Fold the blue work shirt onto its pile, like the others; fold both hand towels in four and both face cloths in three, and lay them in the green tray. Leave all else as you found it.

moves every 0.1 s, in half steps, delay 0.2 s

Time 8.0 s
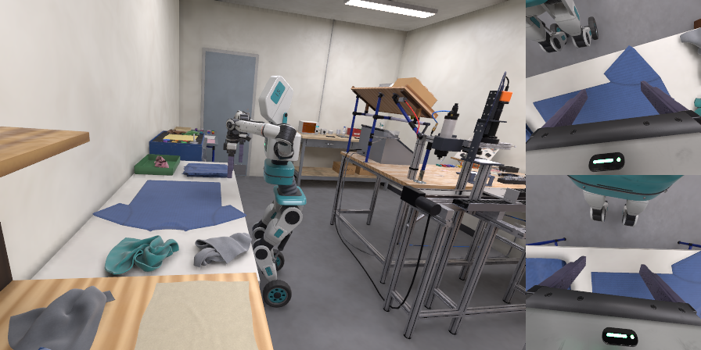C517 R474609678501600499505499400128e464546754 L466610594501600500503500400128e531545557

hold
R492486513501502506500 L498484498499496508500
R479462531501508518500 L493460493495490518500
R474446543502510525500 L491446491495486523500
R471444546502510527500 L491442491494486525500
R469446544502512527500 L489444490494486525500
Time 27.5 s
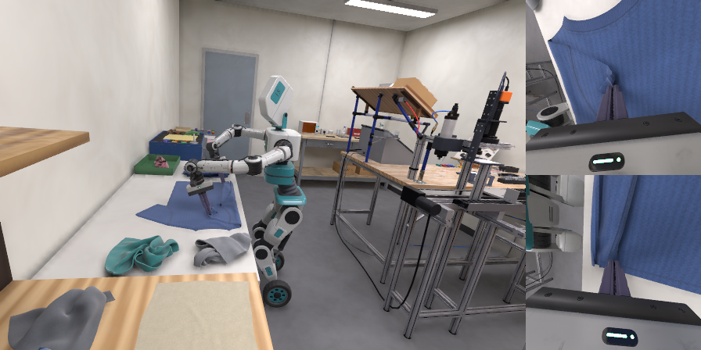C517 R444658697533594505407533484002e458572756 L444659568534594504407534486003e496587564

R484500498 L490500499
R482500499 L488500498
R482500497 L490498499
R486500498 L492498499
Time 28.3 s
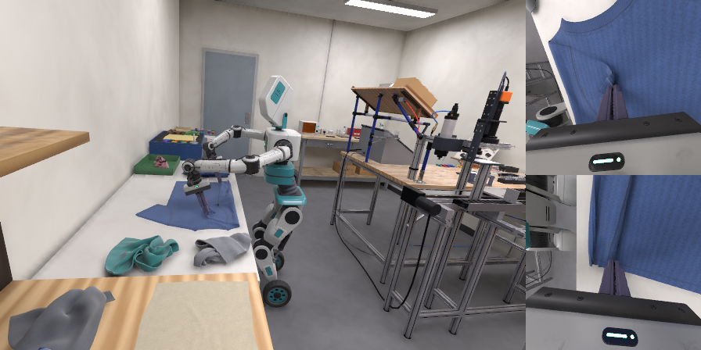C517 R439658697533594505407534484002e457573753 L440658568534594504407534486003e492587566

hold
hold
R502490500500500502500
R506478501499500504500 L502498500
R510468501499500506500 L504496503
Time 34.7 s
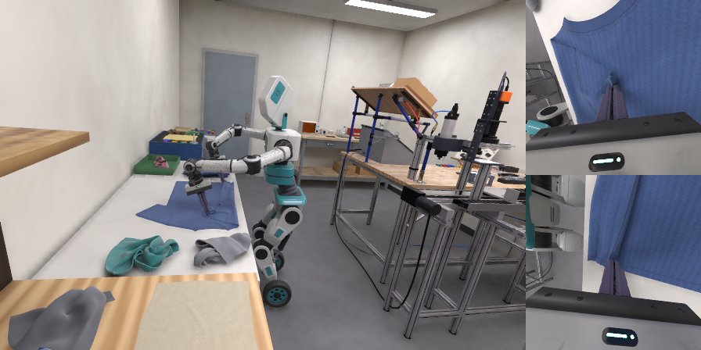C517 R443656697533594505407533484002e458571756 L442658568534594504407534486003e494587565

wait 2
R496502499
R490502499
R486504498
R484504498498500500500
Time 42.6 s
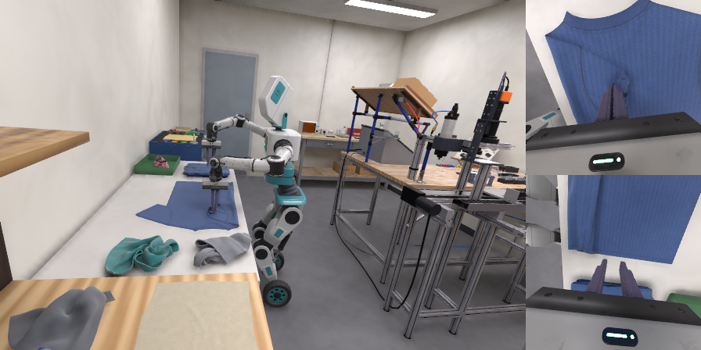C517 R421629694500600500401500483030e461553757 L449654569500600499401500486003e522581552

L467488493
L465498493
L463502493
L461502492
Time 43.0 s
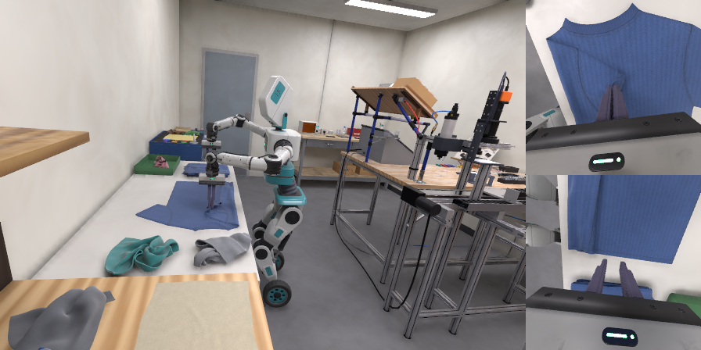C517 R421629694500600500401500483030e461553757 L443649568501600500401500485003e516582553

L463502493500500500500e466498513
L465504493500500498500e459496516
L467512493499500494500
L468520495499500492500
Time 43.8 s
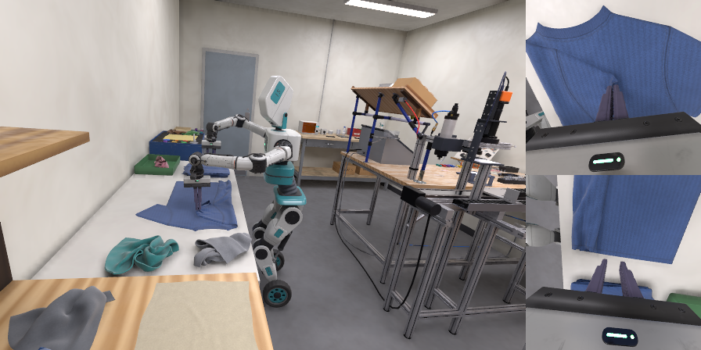C517 R421629694500600500401500483030e461553757 L428655565507600501401507485003e498584562

L496508499
hold
hold
hold
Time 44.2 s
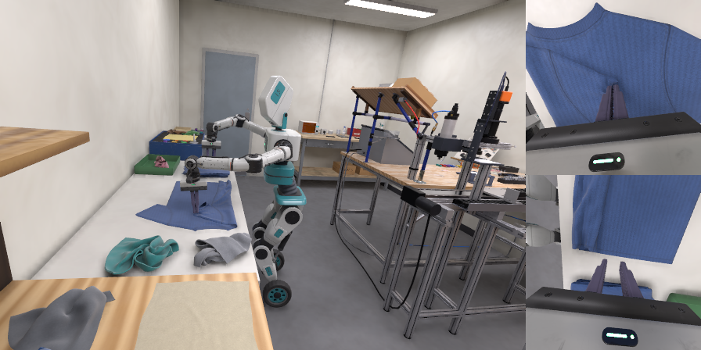C517 R421629694500600500401500483030e461553757 L427658565509600500402509485003e496585563

R514510502
R530520502
R540530504
R544538504
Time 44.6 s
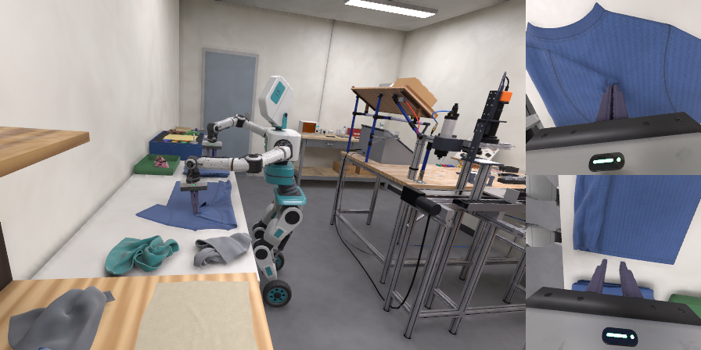C517 R424632694500600500401500483030e462554759 L427658565509600500402509485003e496585563

R544546506498500500500
R540550506
R530556504
R520560501500500500500
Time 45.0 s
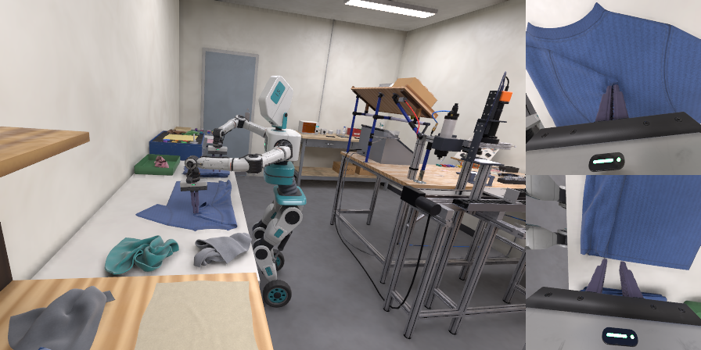C517 R433641695499600499401499483030e462556764 L427658565509600500402509485003e496585563

R512562500
R508560499e493522491
R504548499
R500532498
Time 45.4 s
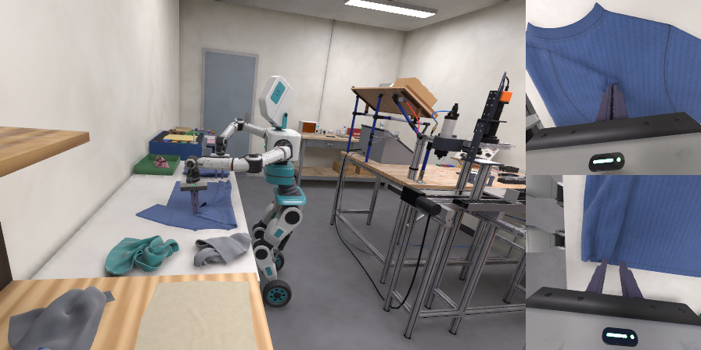C517 R437655696499600499401499483030e460561763 L427658565509600500402509485003e496585563

R500516500
hold
hold
hold
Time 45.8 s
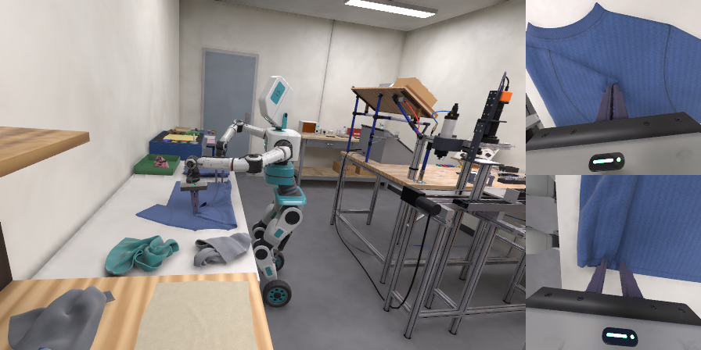C517 R437659695499600499401499483030e460563762 L427658565509600500402509485003e496585563

R498500500500500500492
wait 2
R500502500500500500492
hold
R500500500500500500494
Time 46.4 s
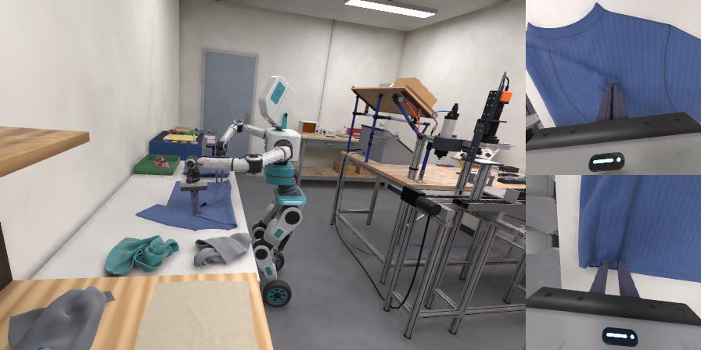C517 R437659695499600499401499483014e460564762 L427658565509600500402509485003e496585563

hold
R500500500500500500497
hold
hold
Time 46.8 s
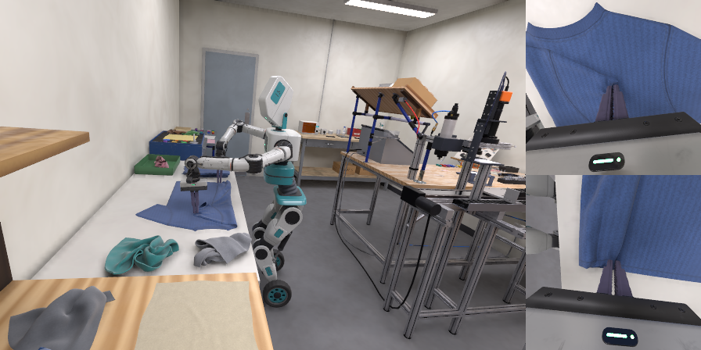C517 R437659695499600499401499483003e460564762 L427658565509600500402509485003e496585563

hold
R500500500500500500497
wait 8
R502494500 L506486501
R506488501 L514472502500500502500
R510482503 L524460503501500504500
R512478504 L530452504501500504500
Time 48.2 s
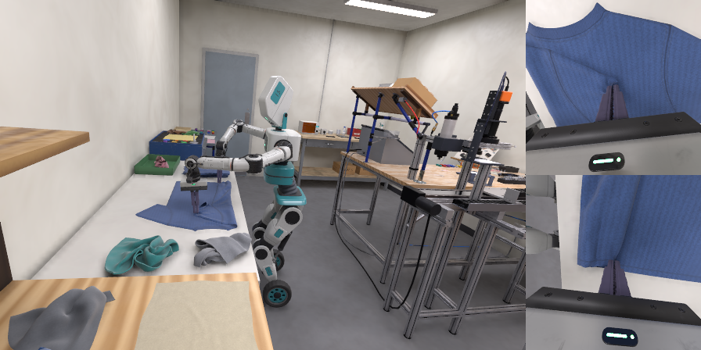C517 R437658695499600499401499483003e460563763 L427656565508600500401508485003e498584562

R514476502 L532450505499500504500
R514478502 L534452505499500504500
R516478502 L538454505501500504500
R516478502 L540456506501500504500
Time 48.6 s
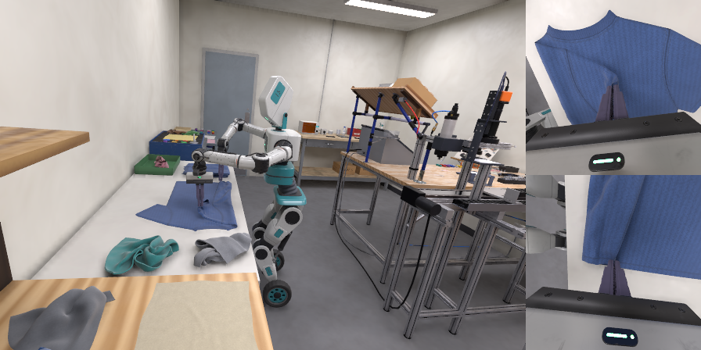C517 R440654696499600499401499483003e461560765 L434645566504600499401504485003e507581557

R518480505 L541458508
R520482505502500500500 L543458508500500502500
R520480503 L544460506
R522480503 L546460507
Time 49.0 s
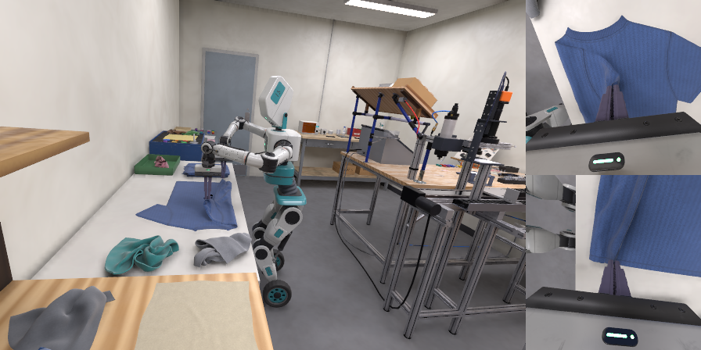C517 R443649697499600499401499483003e462557767 L443635567501600499401501485003e517579553

R522482503 L545462509
R524484503 L545464509
R525484506 L549468507
R525484506 L551470507
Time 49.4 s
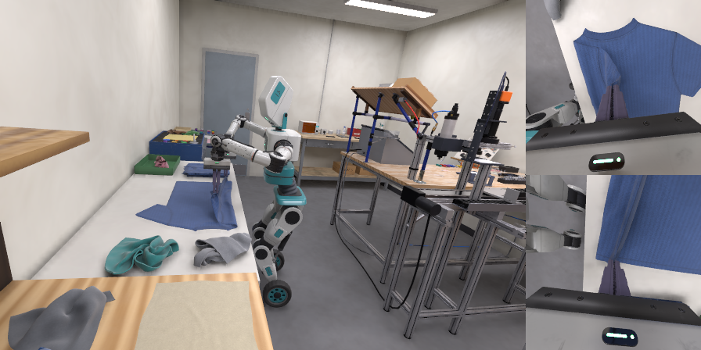C517 R448645698499600499401498483003e464554768 L453627569500600499401500485003e525577551

R528486504 L555474508
R530490504 L557482508
R532496505e507486507 L559488511
R530498504 L559494511
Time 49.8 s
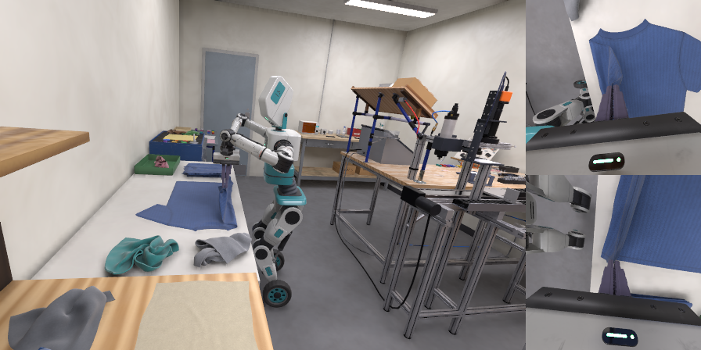C517 R454642699499600500401499483003e465551770 L464620571500600499401500485003e534576550

R529500506 L559498509
R531502507 L559500509
R532504505 L559502511
R532504505 L559504511e552506506
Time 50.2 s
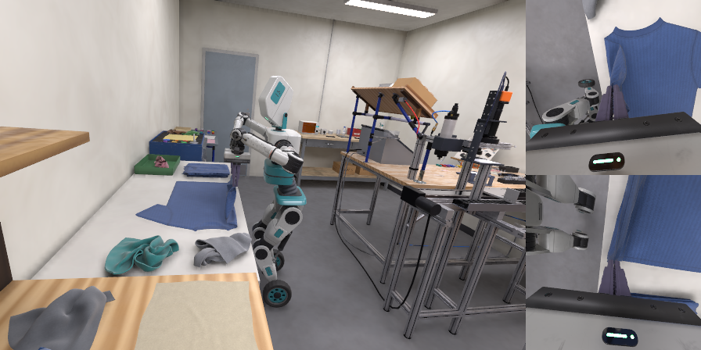C517 R461641700499600500401499483003e466549772 L478619573500600499401500485003e547576550

R531506507 L559504511e554510506
R531508507 L557506510
R525508506 L545506509
R518508503 L531504507
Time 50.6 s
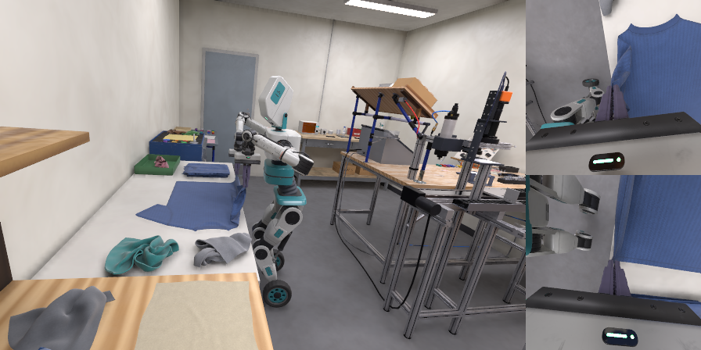C517 R468643701499600500401499483003e467549772 L491620575500600499401500485003e559577552

L514502504
L504500501
R500500500
hold
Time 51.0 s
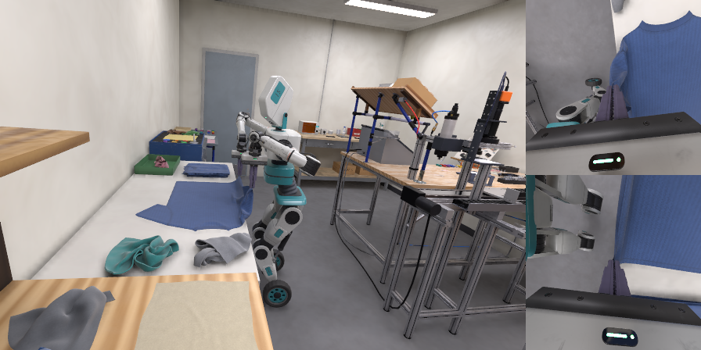C517 R471644702499600500401499483003e467549772 L496621577500600499401500485003e563578553

hold
hold
hold
hold
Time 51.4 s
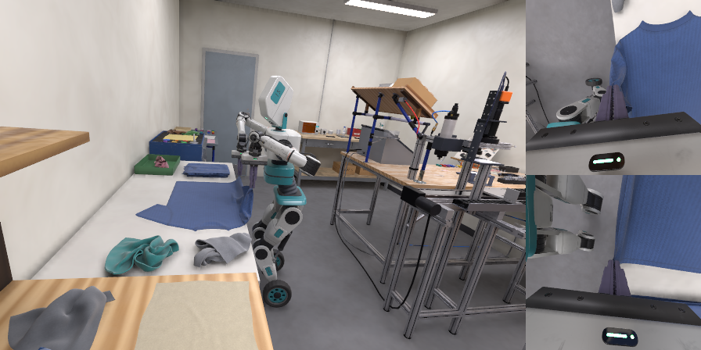C517 R471644702499600500401499483003e467549772 L497621577501600499401500485003e563578553

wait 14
R488498498500500498500 L486494498e486490498
R476494497499500496500e498500500 L472488496e471482492
R468494495499500494500e500506502 L458486496
R462494495501500494500e498512500 L450486495
R463492493501500494500 L447488492
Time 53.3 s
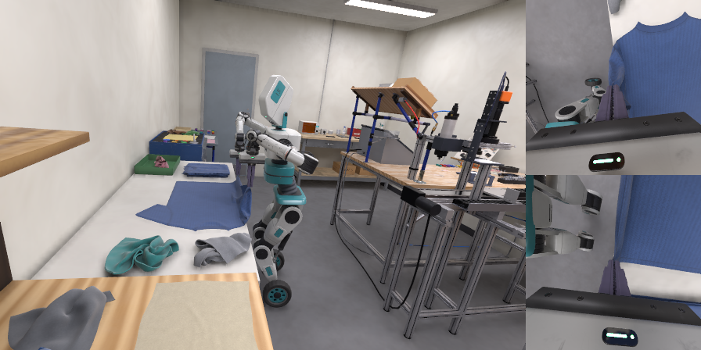C517 R467643701502600499401502483003e466550772 L491619576501600500401501485003e557576551

R465494493501500494500 L447490492
R466498495501500494500 L447496492498500500500
R470502496501500494500 L447502492498500498500
R472506496501500494500 L449508493
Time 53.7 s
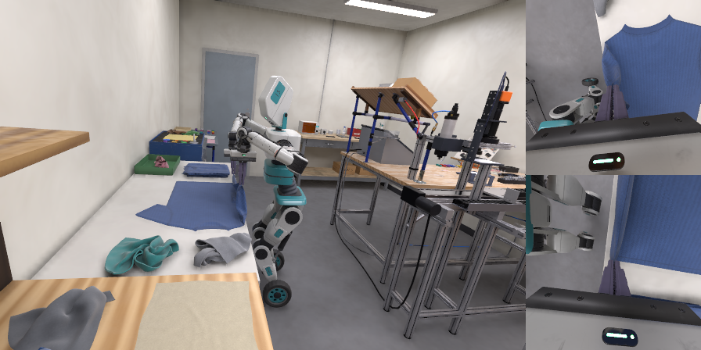C517 R459642700507600500402507483003e465552771 L479617574501600499401501485003e544576550

R476506497501500494500 L449512491500500498500
R478508497501500496500 L451516491501500496500
R478510497501500496500 L451518493
R480510497501500494500 L453520493498500498500
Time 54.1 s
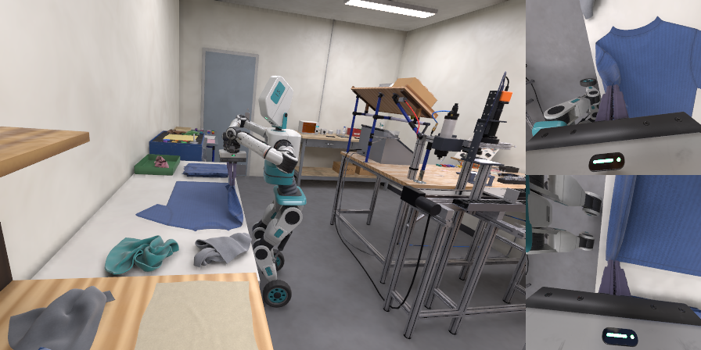C517 R453643699511599501402511483003e463555769 L468619572505600500401505485003e532576550

R482512497501500494500 L455522491501500496500
R480512497501500494500 L455524491501500496500
R480512497501500492500 L455526491501500496500
R482514497501500492500 L455528491
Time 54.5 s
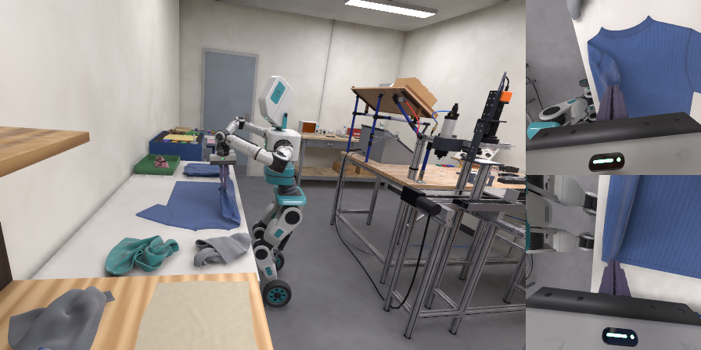C517 R449646698516599501403516483003e462559766 L458624571508600501401508485003e522577551

R482516497501500494500 L458532494498500498500
R484516498501500494500 L462536495499500496500
R484514498501500494500 L463538493501500496500
R486516498501500494500 L465540493501498496500
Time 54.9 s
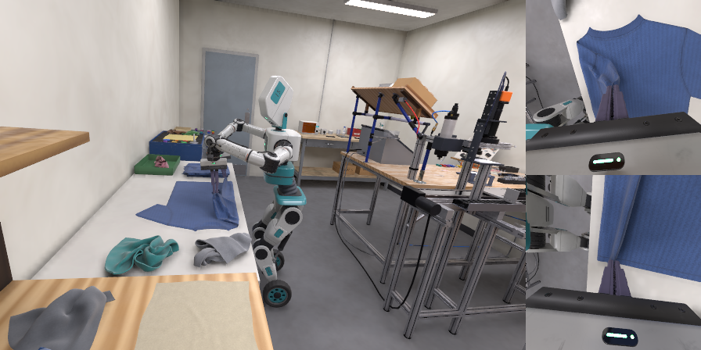C517 R445649698522598502404522483003e460563762 L448631569511599500402511486003e513579554

R488516498501500494500 L469542493
R488516498501500494500 L473544494500500498500e472504512
R486514498501500494500 L475546494500502498500
R488514498503500494500 L475546494500500498500
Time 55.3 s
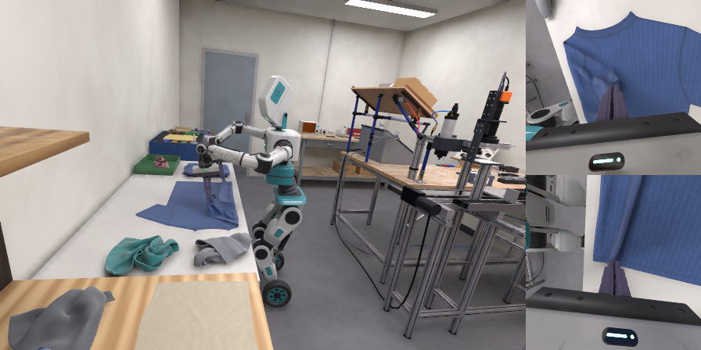C517 R442653697527596503405527484003e459567759 L441641567515599501402515485003e506582557

R490516497501500494500 L478548497
R490514497501500496500 L480550497500500498500
R492512499501500496500 L482548495
R494510499501500496500 L488538496498500498500
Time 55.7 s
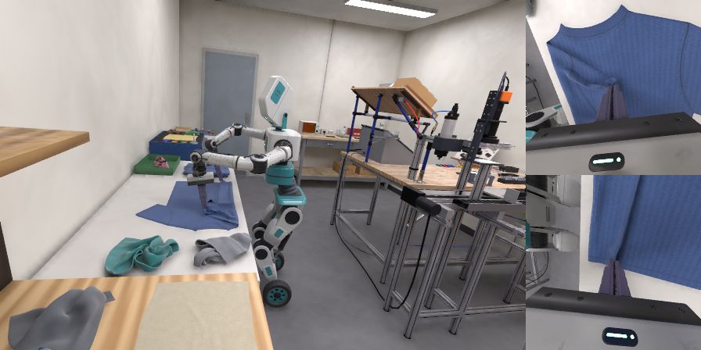C517 R440656697531595504406531484003e458570755 L436652566517599502403517485003e501585560

R496508499 L492526499
L496514499500500500500
hold
hold
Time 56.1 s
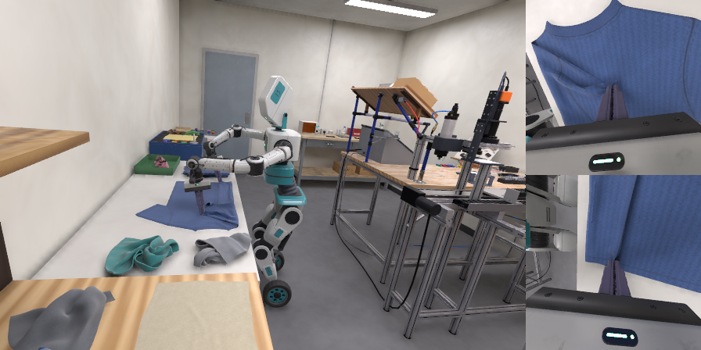C517 R439658697533594504407533484003e457572754 L434658566518598502403518485003e498587562

R500500500500500498500
hold
hold
R500500500500500500528 L500500500500500500527
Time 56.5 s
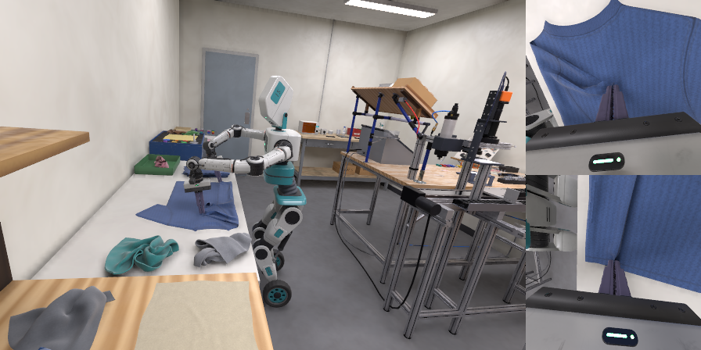C517 R439658697533594504407534484003e457572753 L434658566517598502403518485003e498587562

hold
hold
hold
hold
hold
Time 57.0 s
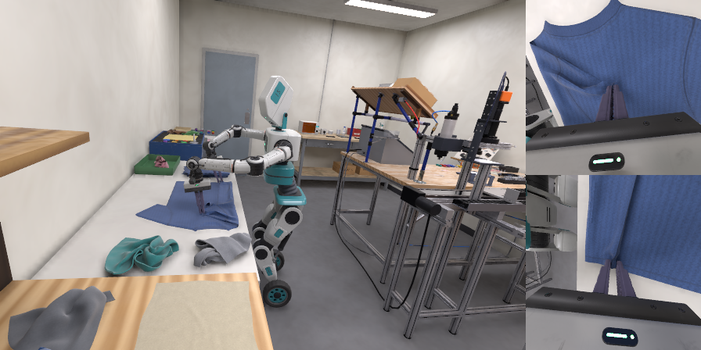C517 R439658697533594504407533484031e457572753 L434658566517598502403517485017e498587562

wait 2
R498498500 L500498500
R492482499501500504500 L492484501
R484464498501498508500 L484466500499500504500
R478452497498498512500 L482448499499504506500
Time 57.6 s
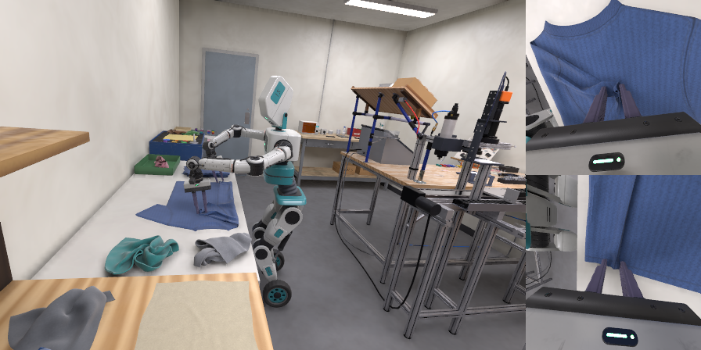C517 R438656696532595504407532484031e457571753 L434657566517598502403518485030e497587563

R474444496498500514500e507456507 L482438499499510508500
R468444495497500518500 L478436501499518508500
R464450495497500518500 L476442499501526508500
R460456494497500518500 L476450499501530510500
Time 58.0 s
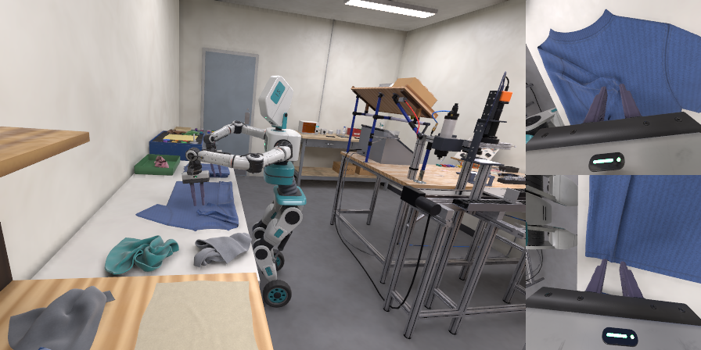C517 R432644696521598503404522483031e459563755 L429644566512599500401512493030e496583563

R456458494497500520500 L474454496501530510500
R453462491497500520500 L474458496501530510500
R453470493497500518500 L474464500501528508500
R460480494498500514500 L478476499499522506500
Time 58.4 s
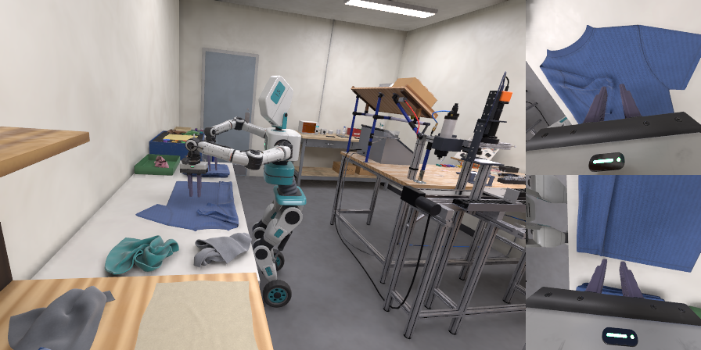C517 R423635694507600501402507483031e460557755 L423633565504600499401504516030e495579564

R472488496499500510500 L484486498499514506500
R486494498499500506500 L492492499499508504500
R496498499
hold
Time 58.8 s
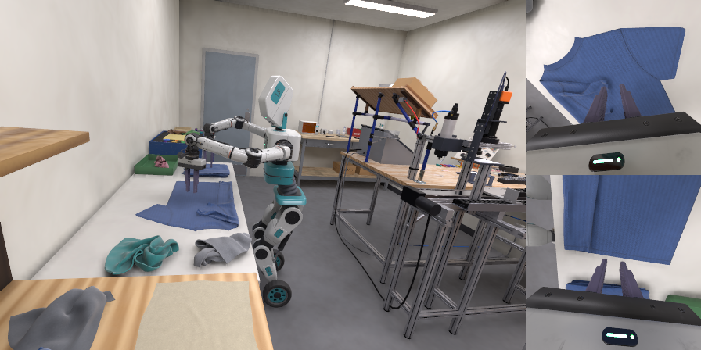C517 R416631693499600500402499483031e460555754 L420629565500600498404500528030e493577565

hold
B504500502
B515500506
B529500512
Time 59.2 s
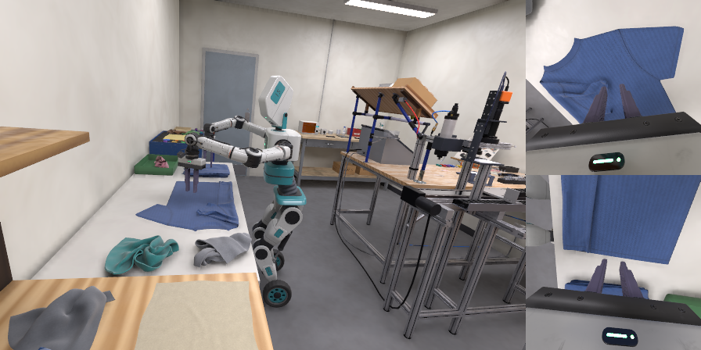C517 R416631693499600500402499482031e460555754 L420629565500600498404500528030e493577565

B543501517
L496504499 B552501521
L498502498 B556501523
B555501523
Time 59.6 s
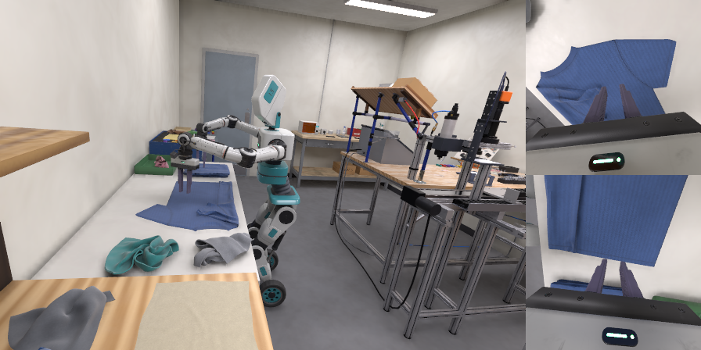C517 R399631685499600500403499478031e440555748 L408629558500600498403500523030e482578561

B550501521
L502500500 B540501517
L502498502 B526501511
B511500505
